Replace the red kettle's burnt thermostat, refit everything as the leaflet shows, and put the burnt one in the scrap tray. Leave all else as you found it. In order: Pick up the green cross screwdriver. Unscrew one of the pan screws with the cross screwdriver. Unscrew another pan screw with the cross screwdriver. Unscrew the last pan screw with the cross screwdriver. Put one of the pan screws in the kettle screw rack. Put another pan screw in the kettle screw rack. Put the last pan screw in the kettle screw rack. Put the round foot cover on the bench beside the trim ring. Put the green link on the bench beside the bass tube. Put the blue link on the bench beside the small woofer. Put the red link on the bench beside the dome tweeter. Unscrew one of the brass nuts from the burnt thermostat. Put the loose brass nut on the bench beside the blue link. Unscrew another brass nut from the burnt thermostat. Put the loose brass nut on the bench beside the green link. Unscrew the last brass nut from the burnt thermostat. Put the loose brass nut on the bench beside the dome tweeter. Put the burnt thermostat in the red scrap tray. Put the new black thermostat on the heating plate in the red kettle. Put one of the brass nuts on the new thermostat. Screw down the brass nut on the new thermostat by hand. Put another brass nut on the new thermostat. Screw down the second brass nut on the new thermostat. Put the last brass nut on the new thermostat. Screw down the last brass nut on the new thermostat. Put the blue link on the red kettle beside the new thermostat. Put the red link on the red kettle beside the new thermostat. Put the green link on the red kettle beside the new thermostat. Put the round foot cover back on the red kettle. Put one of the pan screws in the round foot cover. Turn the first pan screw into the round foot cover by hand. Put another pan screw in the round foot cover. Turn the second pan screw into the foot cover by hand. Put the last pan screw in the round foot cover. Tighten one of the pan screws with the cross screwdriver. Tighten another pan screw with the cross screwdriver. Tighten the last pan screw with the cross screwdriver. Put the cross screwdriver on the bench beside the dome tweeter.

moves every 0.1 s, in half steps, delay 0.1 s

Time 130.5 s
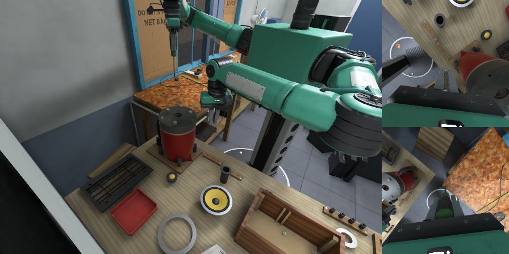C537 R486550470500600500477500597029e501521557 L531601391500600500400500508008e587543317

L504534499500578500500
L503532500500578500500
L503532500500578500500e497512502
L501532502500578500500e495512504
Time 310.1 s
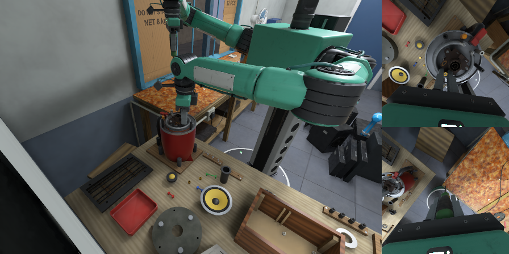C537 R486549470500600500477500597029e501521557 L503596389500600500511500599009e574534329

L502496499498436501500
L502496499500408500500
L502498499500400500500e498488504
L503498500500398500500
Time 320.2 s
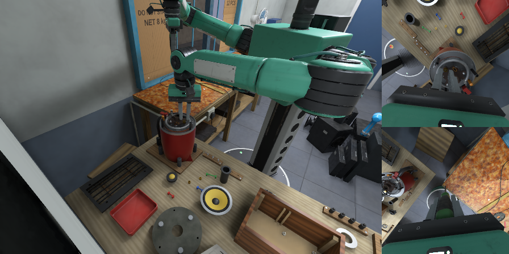C537 R486549470500600500477500597029e501521557 L502592389500600500401500516015e575530329

L504500499500600500500
L503500500500600500500
L503498500500600500500e497506502
L503498500500600500500
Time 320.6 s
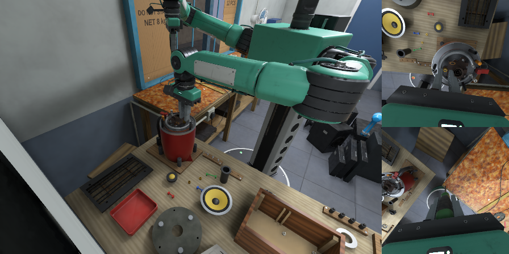C537 R486550470500600500477500597029e501521557 L502592389500600500440500580015e574532329

L503502500500600500500
L502512499500600500500
L502518499500600500500
L502518499500600500500
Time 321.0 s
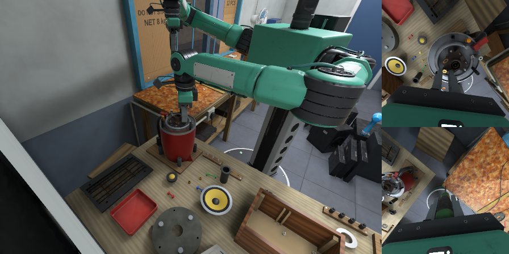C537 R486549470500600500477500597029e501521557 L502594389500600500512500599015e574536329

L503512500500576500500
L504508499500536500500e498502501
L504502499498510501486
L504500499
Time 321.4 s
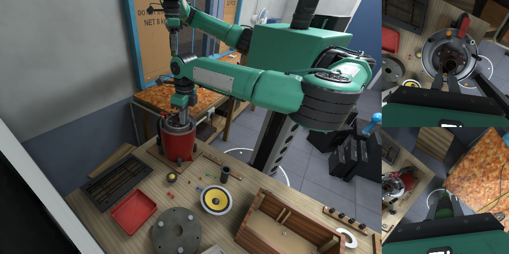C537 R486549470500600500477500597029e501521557 L502596388500600500545500589014e574536329

hold
hold
L503498500500476500500
L503498500500436500500
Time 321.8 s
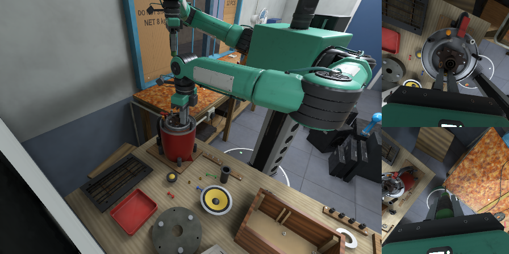C537 R486549470500600500477500597029e501521557 L502596389500600499539501592009e574536329

L503496500501410502500
L504498502501400502500
L504498502502400499500
L504498502502400499500e497490505
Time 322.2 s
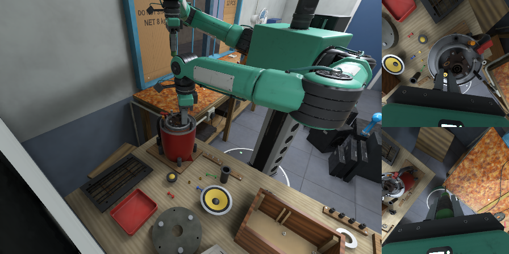C537 R486549470500600500477500597029e501521557 L502596389500600500469500595009e574536329

L503500500501400502500
L504500499500400500500
L503498500500400500500
L503498500500400500500
